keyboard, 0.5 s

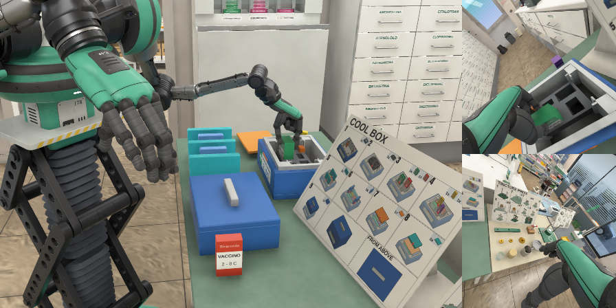R -121 230 504, 1 100 0, 81 -1 -59, 96, tips 15 -12 123, 21 106 124, 4 106 125, -13 107 122, -28 104 102. L 180 514 1241, -3 100 -1, -99 -4 -15, 15, tips 15 -25 124, 15 -65 125, 7 -45 63, -10 -43 56, -22 -42 51. Base. Camera 630, 0 41 91, 100 -1 0

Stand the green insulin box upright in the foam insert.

L> f3 z4 thumb -3 31 10 index -5 -31 12
